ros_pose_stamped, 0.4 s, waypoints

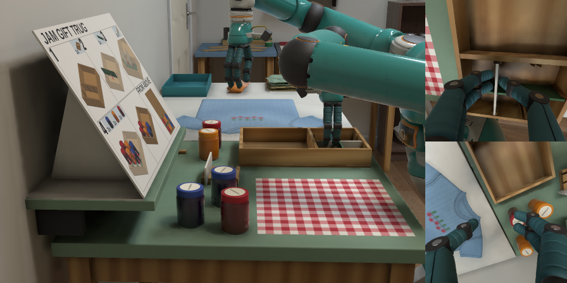R 523 -254 177, 0 0 -100, 38 93 0, 58, tips 0 -38 145, 12 37 146, -12 37 146. L 306 -136 51, -1 11 -99, -1 -99 -11, 8, tips 0 13 145, 12 -12 146, -12 -12 146. Base. Camera 508 1115 427, 6 -95 -29, -100 -6 -1
right_pose: {position: {x: 0.5234, y: -0.2545, z: 0.1767}, orientation: {x: 0.192, y: 0.981, z: -0.002, w: 0.001}}
right_gripper: {position: 0.0577}
right_thumb: {thumb_x: 0.0000, thumb_y: -0.0381, thumb_z: 0.1453}
right_index: {index_x: 0.0115, index_y: 0.0368, index_z: 0.1463}
right_middle: {middle_x: -0.0115, middle_y: 0.0368, middle_z: 0.1463}
left_pose: {position: {x: 0.3056, y: -0.1360, z: 0.0511}, orientation: {x: -0.999, y: 0.004, z: 0.004, w: 0.053}}
left_gripper: {position: 0.0083}
left_thumb: {thumb_x: 0.0000, thumb_y: 0.0130, thumb_z: 0.1447}
left_index: {index_x: 0.0115, index_y: -0.0124, index_z: 0.1461}
left_middle: {middle_x: -0.0115, middle_y: -0.0124, middle_z: 0.1460}
base: {forward: 0.0000, left: 0.0000, turn_left: 0.000}

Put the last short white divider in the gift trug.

right_gripper: {position: 0.0582}
right_thumb: {thumb_x: 0.0000, thumb_y: -0.0384, thumb_z: 0.1454}
right_index: {index_x: 0.0115, index_y: 0.0371, index_z: 0.1463}
right_middle: {middle_x: -0.0115, middle_y: 0.0371, middle_z: 0.1463}
left_pose: {position: {x: 0.3336, y: -0.1244, z: 0.0762}, orientation: {x: -0.993, y: 0.103, z: -0.001, w: 0.049}}
left_gripper: {position: 0.0045}
left_thumb: {thumb_x: 0.0000, thumb_y: 0.0116, thumb_z: 0.1449}
left_index: {index_x: 0.0115, index_y: -0.0112, index_z: 0.1462}
left_middle: {middle_x: -0.0115, middle_y: -0.0115, middle_z: 0.1461}
base: {forward: -0.0002, left: 0.0000, turn_left: 0.000}
